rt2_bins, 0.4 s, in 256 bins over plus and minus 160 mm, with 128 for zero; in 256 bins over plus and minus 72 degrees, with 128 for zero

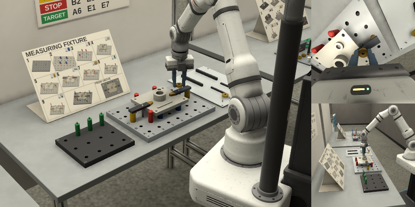R 491 -283 106, 0 1 -100, -72 -69 0, 28. Camera -390 1185 949, 49 -72 -48, -83 -56 0

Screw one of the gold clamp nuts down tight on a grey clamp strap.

0 127 127 125 128 128 128 255
